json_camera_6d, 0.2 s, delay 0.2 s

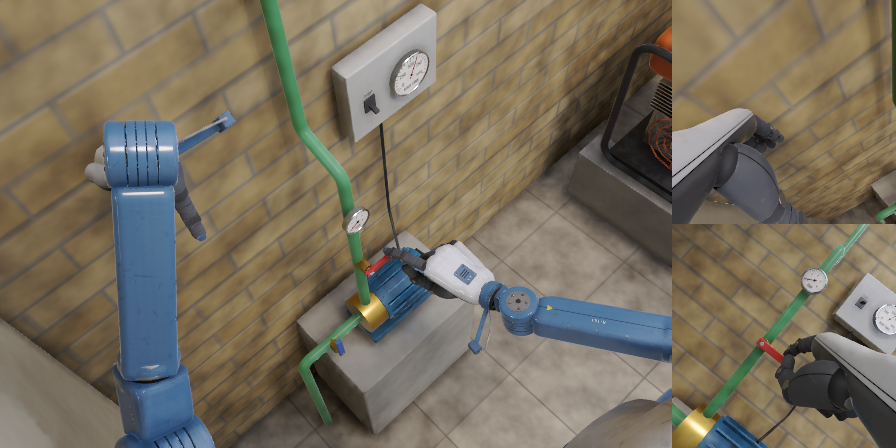R 196 118 1567, -37 5 93, -66 -72 -22, 0, tips 46 111 134, 41 161 170, 8 57 91, -14 53 84, -31 53 78. L -264 -40 1046, 12 53 84, 65 60 -47, 136, tips 21 15 175, 30 -148 177, 6 -149 178, -18 -150 173, -40 -147 146. Camera 2184, -12 -53 -84
{"right": {"position": [0.196, 0.118, 1.567], "rotation": [-0.656, 0.696, -0.293, -0.660, -0.717, -0.224], "gripper": 0.000, "thumb": [0.046, 0.111, 0.134], "index": [0.041, 0.161, 0.170], "middle": [0.008, 0.057, 0.091], "ring": [-0.014, 0.053, 0.084], "little": [-0.031, 0.053, 0.078]}, "left": {"position": [-0.264, -0.040, 1.046], "rotation": [0.751, -0.601, 0.272, 0.649, 0.599, -0.468], "gripper": 0.136, "thumb": [0.021, 0.015, 0.175], "index": [0.030, -0.148, 0.177], "middle": [0.006, -0.149, 0.178], "ring": [-0.018, -0.150, 0.173], "little": [-0.040, -0.147, 0.146]}}

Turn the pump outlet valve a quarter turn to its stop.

{"right": {"position": [0.206, 0.153, 1.537], "rotation": [-0.670, 0.679, -0.300, -0.667, -0.728, -0.157], "gripper": 0.000, "thumb": [0.046, 0.111, 0.134], "index": [0.040, 0.148, 0.175], "middle": [0.008, 0.057, 0.091], "ring": [-0.014, 0.054, 0.083], "little": [-0.031, 0.053, 0.078]}, "left": {"position": [-0.264, -0.040, 1.047], "rotation": [0.751, -0.601, 0.272, 0.649, 0.599, -0.468], "gripper": 0.136, "thumb": [0.021, 0.015, 0.175], "index": [0.030, -0.148, 0.177], "middle": [0.006, -0.149, 0.178], "ring": [-0.018, -0.150, 0.173], "little": [-0.040, -0.147, 0.146]}}
